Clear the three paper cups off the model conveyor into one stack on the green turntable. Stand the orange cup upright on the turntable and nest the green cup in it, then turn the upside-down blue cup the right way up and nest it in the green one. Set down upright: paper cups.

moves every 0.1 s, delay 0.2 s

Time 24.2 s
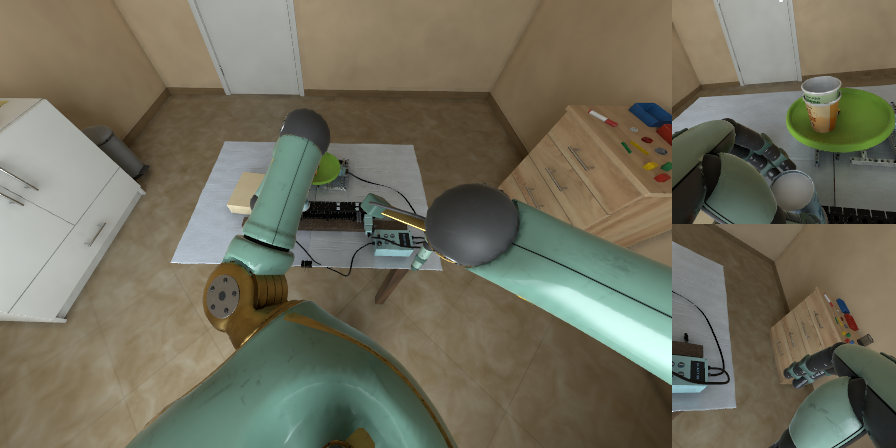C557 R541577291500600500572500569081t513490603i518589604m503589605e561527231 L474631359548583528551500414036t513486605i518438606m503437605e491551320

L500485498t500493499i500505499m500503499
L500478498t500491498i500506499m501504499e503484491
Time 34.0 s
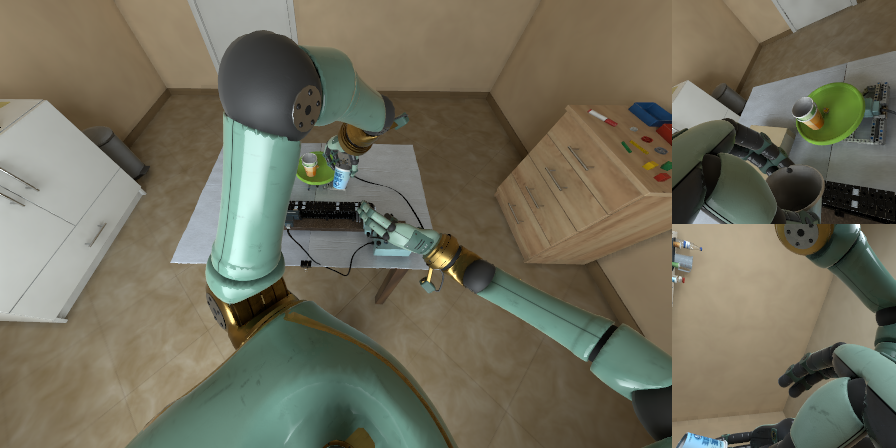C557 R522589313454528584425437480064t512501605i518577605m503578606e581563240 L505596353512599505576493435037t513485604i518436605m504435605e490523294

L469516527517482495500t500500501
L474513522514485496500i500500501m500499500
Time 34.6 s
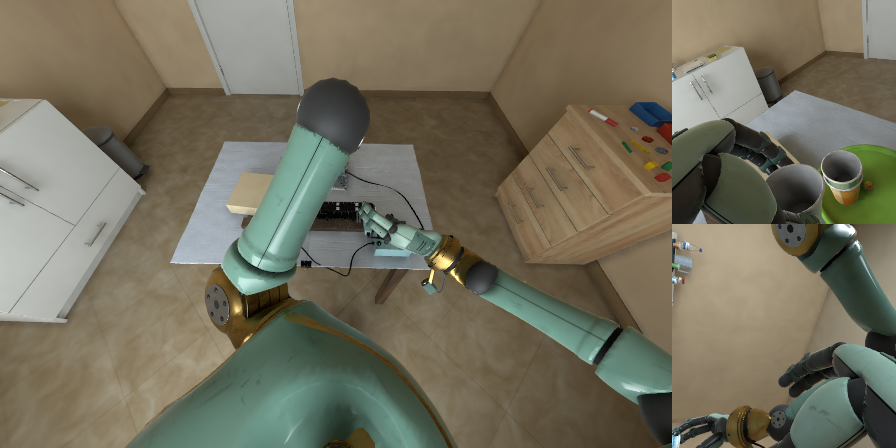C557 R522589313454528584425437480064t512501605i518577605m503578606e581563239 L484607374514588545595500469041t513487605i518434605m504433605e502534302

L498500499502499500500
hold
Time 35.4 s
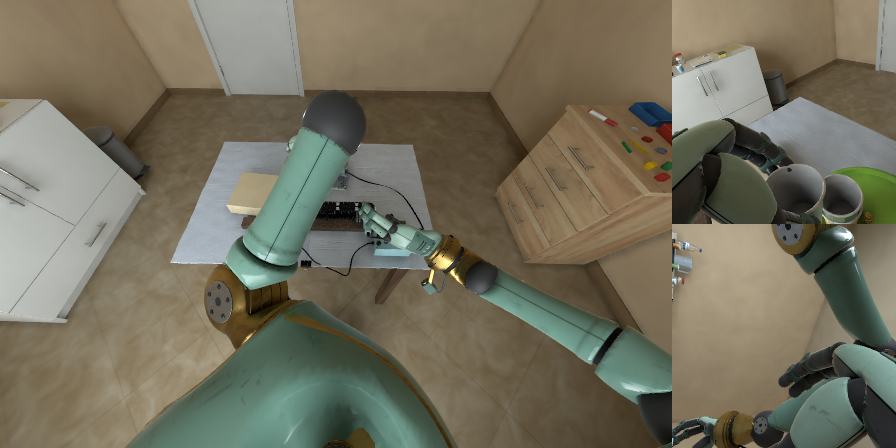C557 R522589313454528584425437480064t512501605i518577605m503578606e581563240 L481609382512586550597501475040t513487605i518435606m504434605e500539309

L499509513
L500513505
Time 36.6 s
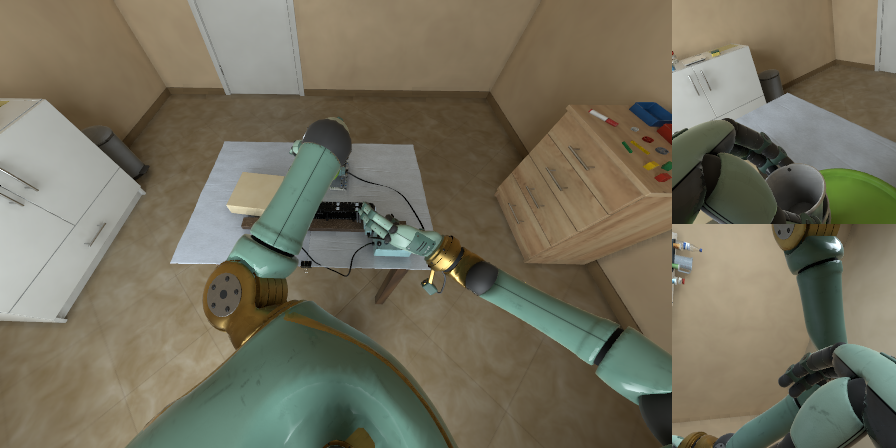C557 R522589312454528584425437480064t512501605i518577605m503578606e582563239 L480622393511585551597502475041t513488605i518434606m504434605e498554318

Lt500511500i500488500m500489500
Lt500510500
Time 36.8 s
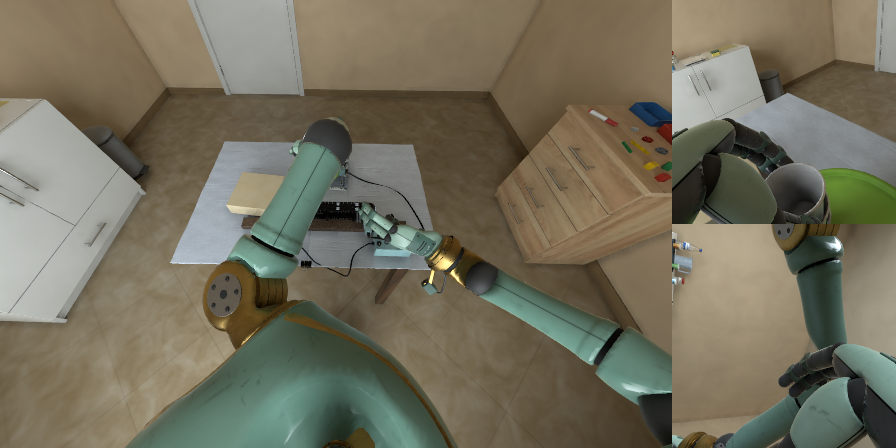C557 R522589312454528584425437480064t512501605i518577605m503578606e582563239 L480621393511585551597502475045t513489605i518432606m504432605e498554318

hold
hold
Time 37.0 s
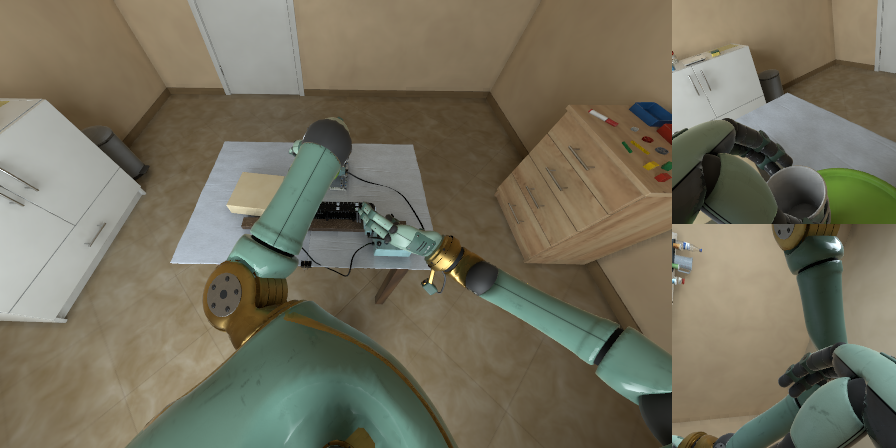C557 R522589312454528584425437480064t512501605i518577605m503578606e582563239 L480622393511585551597502475054t512494605i518427606m504427605e498554318

hold
hold
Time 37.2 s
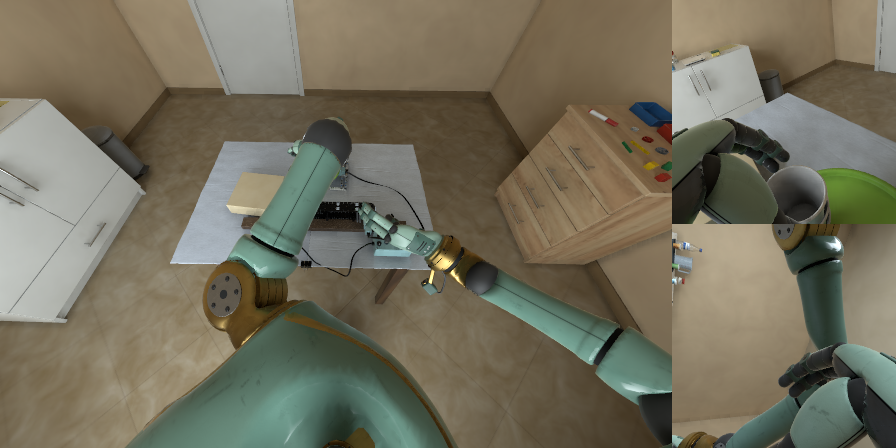C557 R522589312454528584425437480064t512501605i518577605m503578606e582563239 L480622393511585551597502475067t512500605i518421606m504421605e498554318

L500483496
L502467492
L509467478
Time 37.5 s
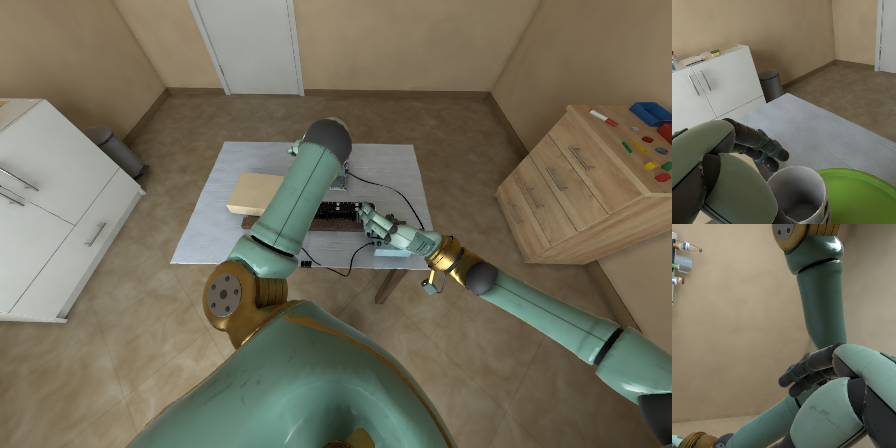C557 R522589312454528584425437480064t512501605i518577605m503578606e582563239 L480621393511585551597502475068t512501605i518421606m504421605e498554318

L515474466e512473475
L516480465e512478475
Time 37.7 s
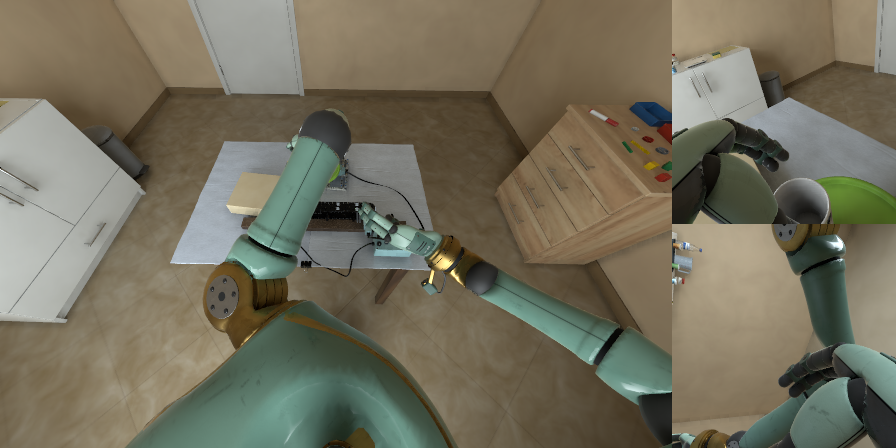C557 R522589312454528584425437480064t512501605i518577605m503578606e582563239 L480614391511585551597502475068t512501605i518421606m504421605e498548315

L513485470500500501500e510485479
L510490478
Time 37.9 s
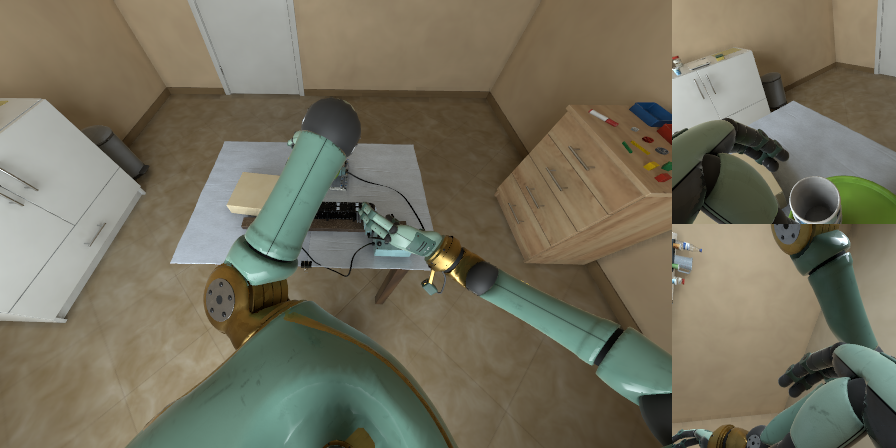C557 R523589312454528584425437480064t512501605i518577605m503578606e582563239 L483608385511585551597502475068t512501605i518421606m504421605e501541309

L507494485
L503498492
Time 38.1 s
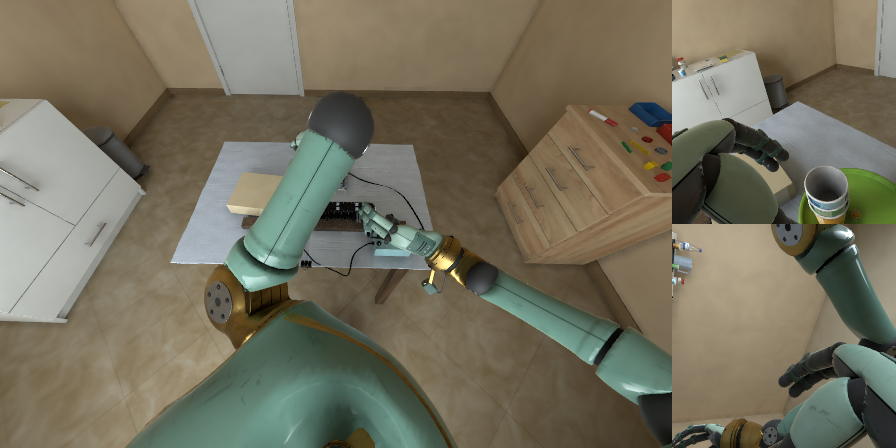C557 R522589313454528584425437480064t512501605i518577605m503578606e581563240 L486605379511585552597503475068t512501605i518421606m504421605e504537304

hold
hold
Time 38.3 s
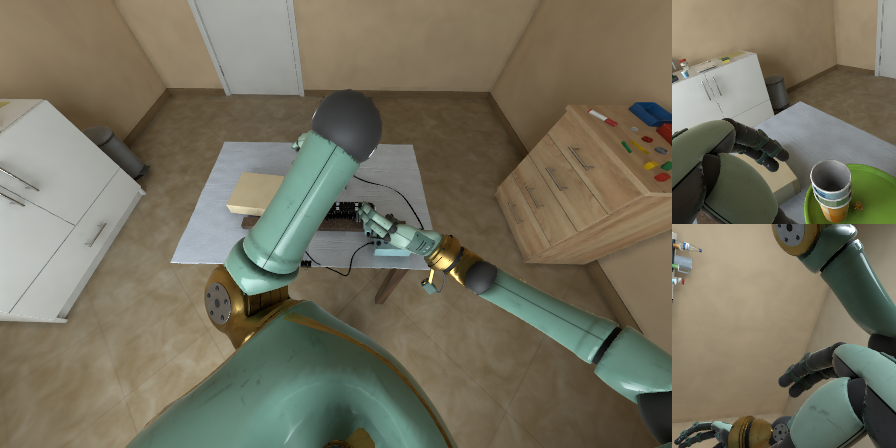C557 R522589313454528584425437480064t512501605i518577605m503578606e581563240 L488603376511585552597503475068t512501605i518421606m504421605e505535301

hold
hold
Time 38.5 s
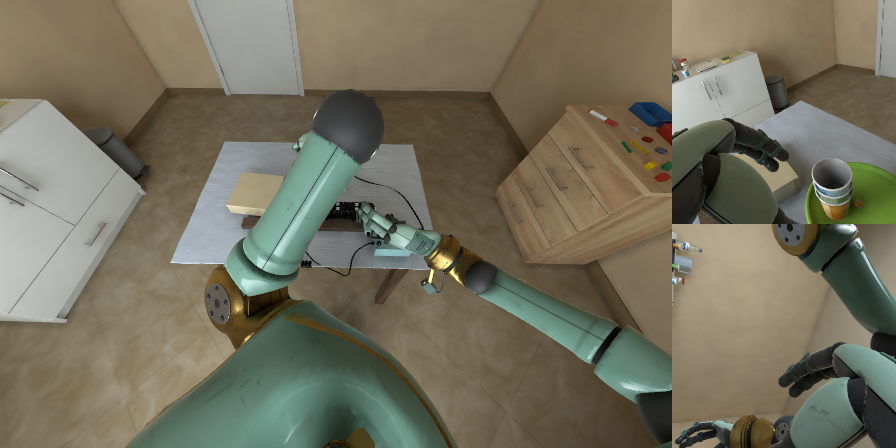C557 R522589313454528584425437480064t512501605i518577605m503578606e581563240 L488603375511585551597503475068t512501605i518421606m504421605e505535301

hold
hold
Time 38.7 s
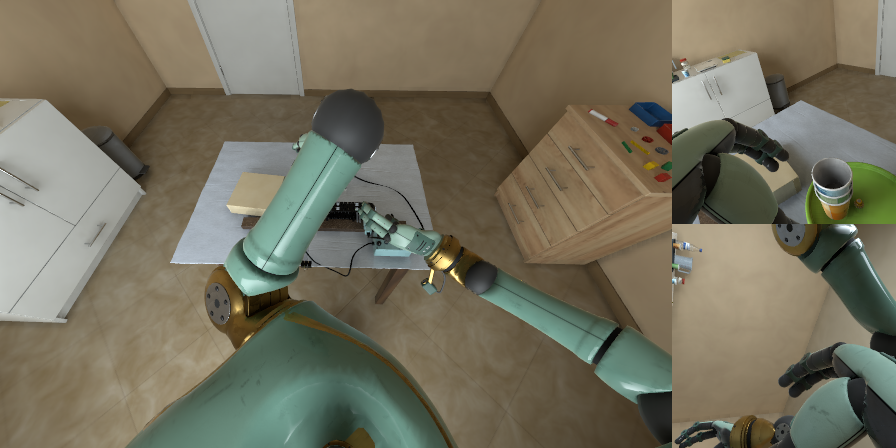C557 R522589313454528584425437480064t512501605i518577605m503578606e582563239 L488603375511585551597503475068t512501605i518421606m504421605e505535300

L499499498
hold
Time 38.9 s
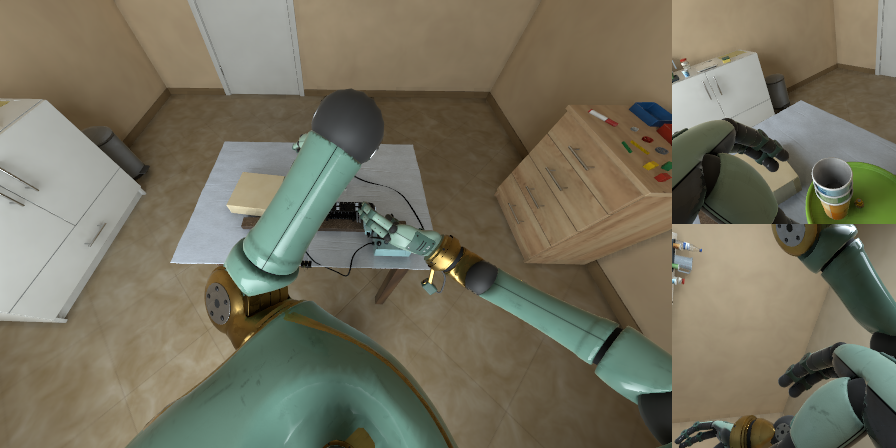C557 R522589313454528584425437480064t512501605i518577605m503578606e581563239 L488603375511585551597503475068t512501605i518421606m504421605e505535301

hold
hold
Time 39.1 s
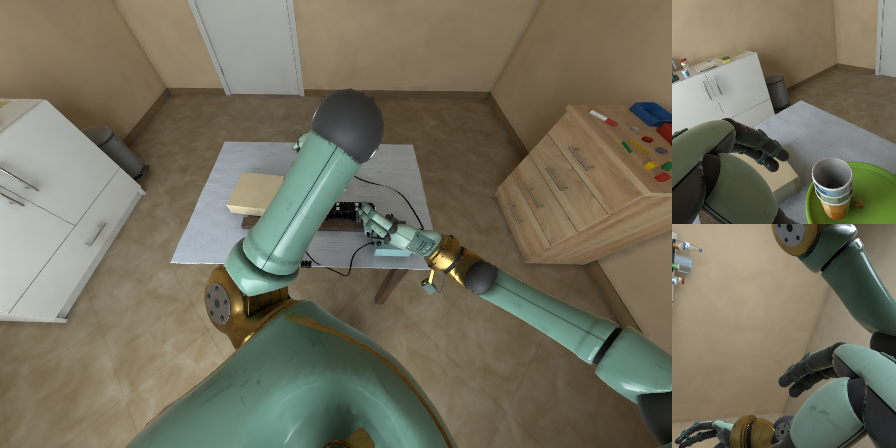C557 R522589313454528584425437480064t512501605i518577605m503578606e581563239 L488603375511585551597503475068t512501605i518421606m504421605e505535300

hold
hold
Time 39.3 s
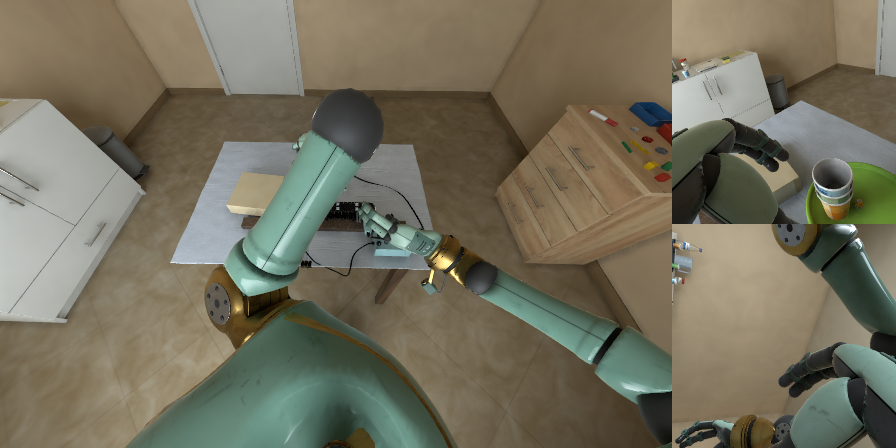C557 R522589313454528584425437480064t512501605i518577605m503578606e581563239 L488603375511585551597503475068t512501605i518421606m504421605e505535300

done
